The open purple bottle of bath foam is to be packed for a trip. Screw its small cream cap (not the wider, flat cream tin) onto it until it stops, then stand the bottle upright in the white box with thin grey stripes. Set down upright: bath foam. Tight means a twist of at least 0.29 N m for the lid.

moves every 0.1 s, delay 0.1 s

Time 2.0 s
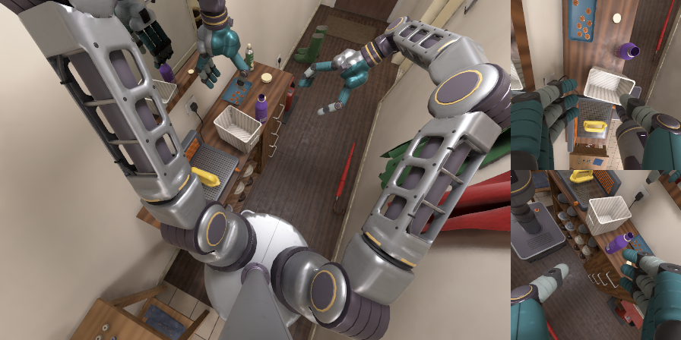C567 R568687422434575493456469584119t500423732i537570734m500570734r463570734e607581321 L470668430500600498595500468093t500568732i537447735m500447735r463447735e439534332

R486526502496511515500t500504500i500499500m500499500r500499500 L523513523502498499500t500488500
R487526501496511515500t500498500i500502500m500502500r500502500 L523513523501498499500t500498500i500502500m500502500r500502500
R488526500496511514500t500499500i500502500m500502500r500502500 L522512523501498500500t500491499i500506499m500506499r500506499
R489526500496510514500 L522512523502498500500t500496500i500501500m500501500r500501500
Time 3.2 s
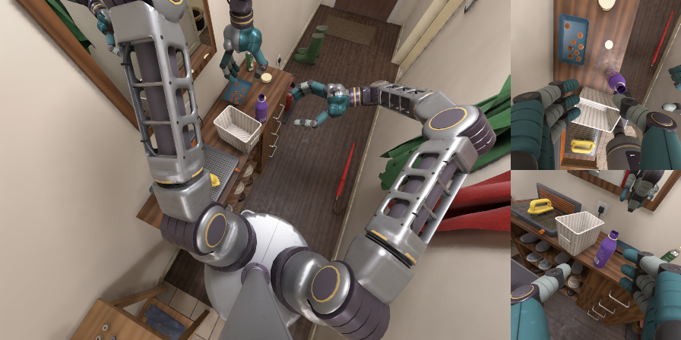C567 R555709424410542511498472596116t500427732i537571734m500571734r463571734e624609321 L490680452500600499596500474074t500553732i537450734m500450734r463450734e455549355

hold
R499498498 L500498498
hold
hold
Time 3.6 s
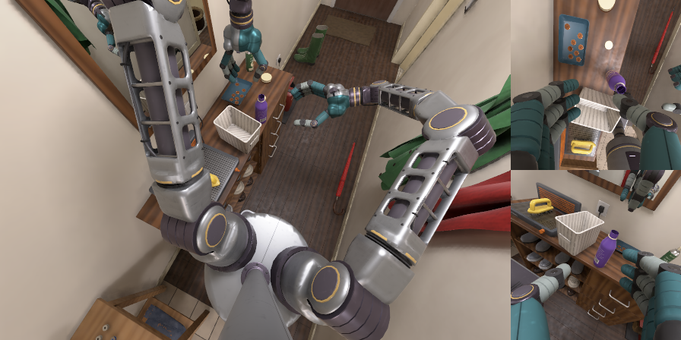C567 R555710424410542510498472596116t500427732i537571734m500571734r463571734e624609321 L490681451500600499596499474074t500553732i537450734m500450734r463450734e455548354

L500497498
hold
R499501499500501501500 L503499501
R495510501498504506500e501521505 L510504509500499500500
R490520502496508511500 L518509517500498500500e515522523
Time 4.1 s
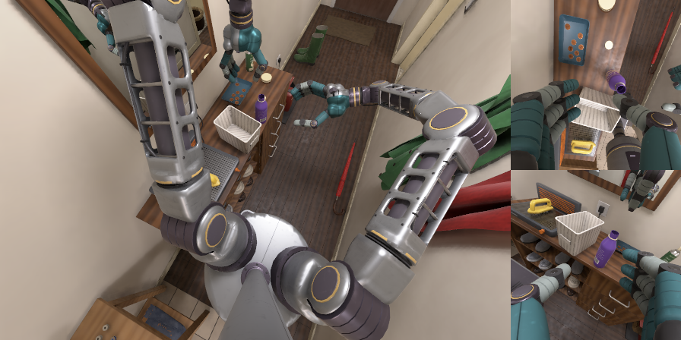C567 R555710424410542511499472596116t500427732i537571734m500571734r463571734e624609321 L490680452500600499596499474074t500553732i537450734m500450734r463450734e455548355

R488527503496509513500 L522513522500498501500
R488526502496510513500 L521513522501498501500
R488522501496510512500 L519510520501498500500
R488521499496510512500 L517508518
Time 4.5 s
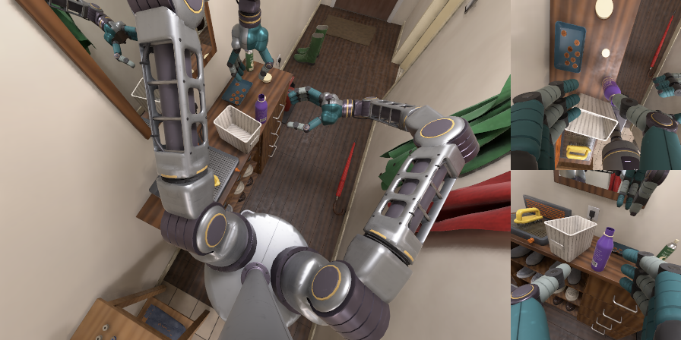C567 R549719426406528519513479597116t500427732i537571734m500571734r463571734e627622321 L497686460500600498597500476074t500553732i537450734m500450734r463450734e461557363

R488521499497509511500 L517509517502498499500
R489521499497508511500 L517509516502498500500
R490519499496508510500 L516509516502498500500
R490519500496508509500 L516508516
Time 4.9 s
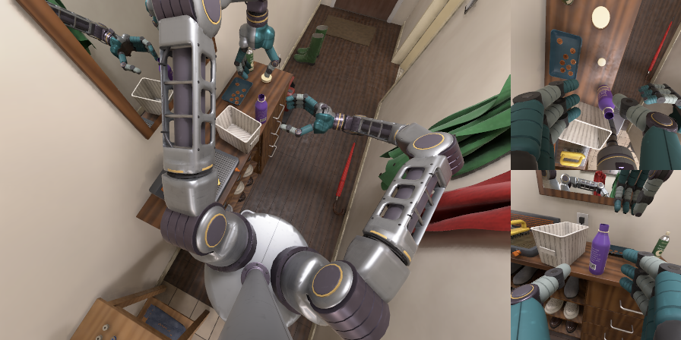C567 R544728427405514529528487595116t500427732i537571734m500571734r463571734e631637319 L505690468500600498598500479074t500553732i537450734m500450734r463450734e468566370

R490517500497508508500 L515508514502499500500
R491516499498507508500 L515506513
R493513499498506507500 L513505511501499499500
R494510499498505506500 L510504509501499499500
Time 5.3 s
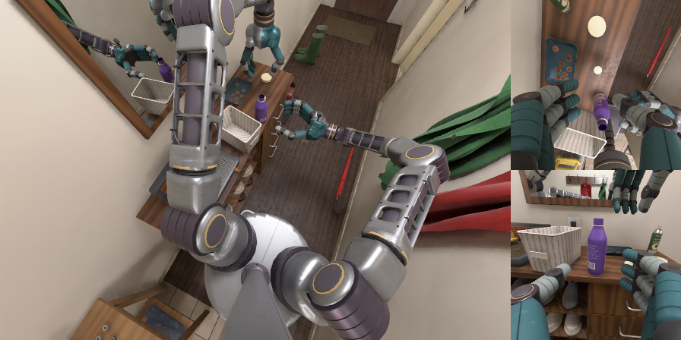C567 R540735428408503538538496592116t500427732i537571734m500571734r463571734e632650316 L511694475499600498598500481074t500553732i537450734m500450734r463450734e474574375

R496505499 L505502505
R498501499
hold
hold
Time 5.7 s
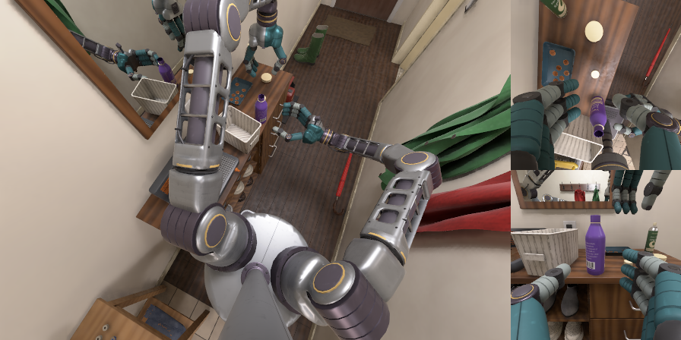C567 R538739428409499542542500591116t500427732i537571734m500571734r463571734e632656315 L514696478500600498598500482074t500553732i537450734m500450734r463450734e476579377

hold
hold
hold
R500497498
hold
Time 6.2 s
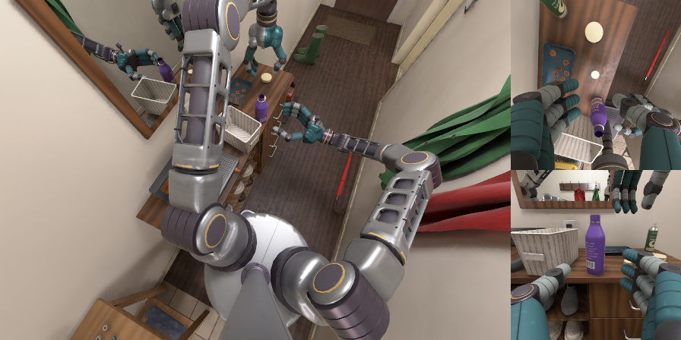C567 R538739429409499542542500591116t500427732i537571734m500571734r463571734e632656315 L514696478500600499598499482074t500553732i537450734m500450734r463450734e476578376

hold
L501499498
L501505498
L500513498
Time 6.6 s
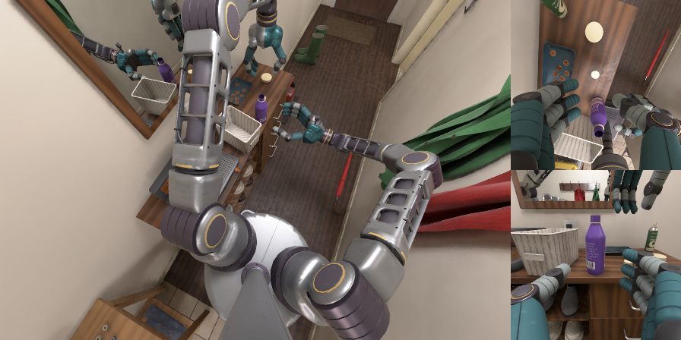C567 R538738428409499542542500591116t500427732i537571734m500571734r463571734e633655315 L514696478500600499598499482074t500553732i537450734m500450734r463450734e476578376

L499520499
L500523501
L501526501
L501528500501499500500e503521510
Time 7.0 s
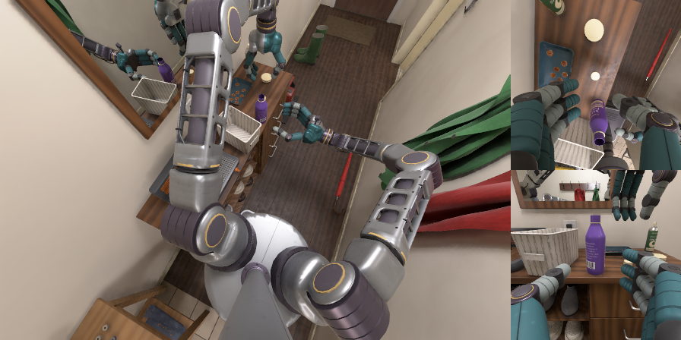C567 R538738428409499542542500591116t500427732i537571734m500571734r463571734e633655315 L514704479500600498598499482074t500553732i537450734m500450734r463450734e477582378

R501498499500500501500 L500530499
L500532499
L499532500
L500531500
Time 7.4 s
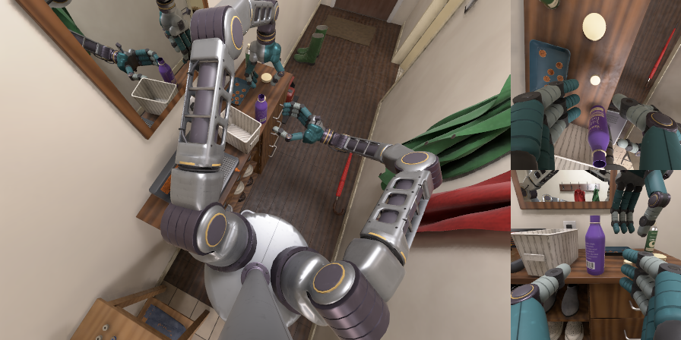C567 R538738429409499542542500591116t500427732i537571734m500571734r463571734e632656315 L514717479500600499598500483074t500553732i537450734m500450734r463450734e477588381

L500530500
L501529500
R500498498 L500527500
L500523500
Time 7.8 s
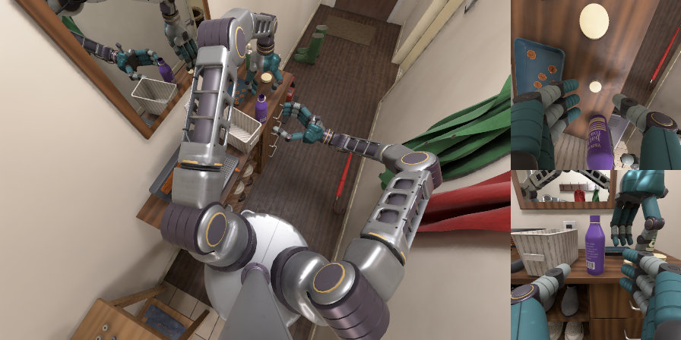C567 R538738429409499543543500591116t500427732i537571734m500571734r463571734e632656315 L514731480500600498598500482074t500553732i537450734m500450734r463450734e479597384

L499519499
L499515499
L500508498
L500502498
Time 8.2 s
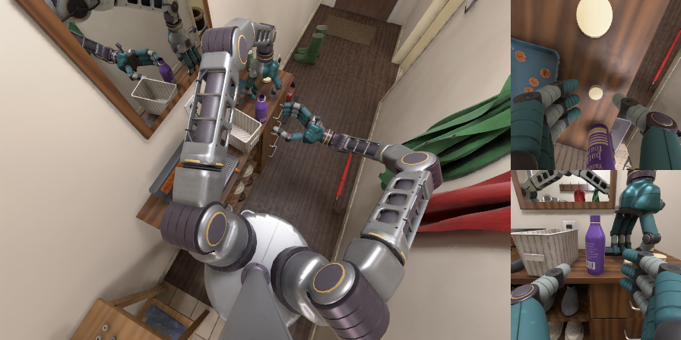C567 R538738428410499543543500591116t500427732i537571734m500571734r463571734e633656315 L513741480500600499598500482074t500553732i537450734m500450734r463450734e479602386

hold
hold
hold
hold
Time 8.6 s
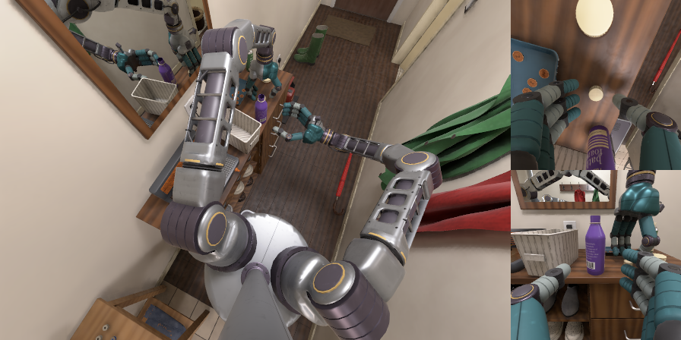C567 R538738428409499542542500591116t500427732i537571734m500571734r463571734e632656315 L513742480500600499598500483074t500553732i537450734m500450734r463450734e479603386

R500498499 L500501498
L501504498
L500507498
L500508499
L500508499
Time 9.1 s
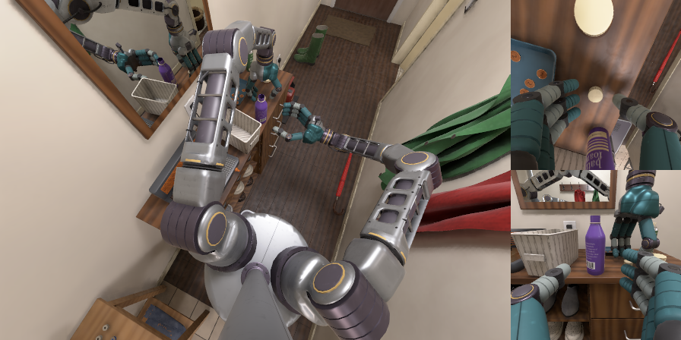C567 R538738428409499542542500591116t500427732i537571734m500571734r463571734e632656315 L514744480500600499598500482074t500553732i537450734m500450734r463450734e480604386

L501508498
L501507498
L500506498e501514503
L500502498
